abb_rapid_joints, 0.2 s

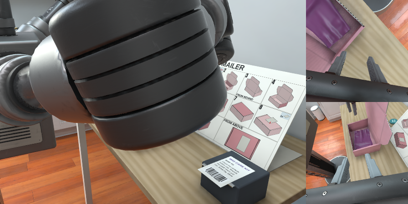R joints 139 70 -122 124 -37 45 -98, 407 -246 252, 0 79 -61, 100 0 0, 40. L joints 136 21 -126 128 -52 23 -136, 414 173 137, 0 2 -100, -53 85 1, 52. Torso joints 605. Base. Camera 112 -765 425, 42 84 -34, 89 -45 0
T_ROB_R: MoveAbsJ [139.2,70.2,-122.4,124.4,-37.3,44.5,-98.2], vmax, fine, tool0;
T_ROB_R: g_MoveTo 39.7;
T_ROB_L: MoveAbsJ [135.8,20.7,-125.8,128.5,-52.1,23.4,-136.2], vmax, fine, tool0;
T_ROB_L: g_MoveTo 51.5;
Set_torso [605.1];
Set_base [0.0,0.0,0.0];

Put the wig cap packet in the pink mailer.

T_ROB_R: MoveAbsJ [139.1,70.2,-122.5,124.3,-37.3,44.5,-98.3], vmax, fine, tool0;
T_ROB_L: MoveAbsJ [136.0,28.7,-125.9,130.0,-58.4,24.0,-133.0], vmax, fine, tool0;
T_ROB_L: g_MoveTo 59.5;
